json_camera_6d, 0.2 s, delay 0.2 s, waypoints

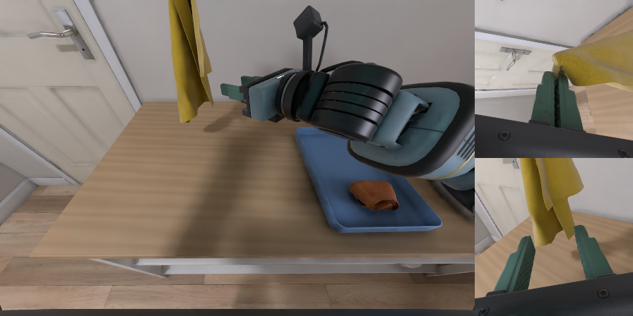R -1 -147 322, -65 -41 64, 75 -50 44, 44. L -112 -337 243, -52 -16 84, 41 81 41, 2. Base. Head 0 49. Camera 1147, 0 -66 -75
{"right": {"position": [-0.001, -0.147, 0.322], "rotation": [-0.140, -0.762, -0.632, 0.746, -0.501, 0.439], "gripper": 0.044}, "left": {"position": [-0.112, -0.337, 0.243], "rotation": [0.749, -0.556, 0.361, 0.406, 0.815, 0.413], "gripper": 0.002}, "base": [0.000, 0.000, 0.000], "head": [0.000, 0.849]}

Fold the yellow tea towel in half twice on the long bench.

{"right": {"position": [-0.001, -0.147, 0.322], "rotation": [-0.140, -0.762, -0.632, 0.746, -0.501, 0.438], "gripper": 0.044}, "left": {"position": [-0.112, -0.336, 0.243], "rotation": [0.762, -0.523, 0.381, 0.378, 0.837, 0.395], "gripper": 0.001}, "base": [0.000, 0.000, 0.000], "head": [-0.013, 0.846]}
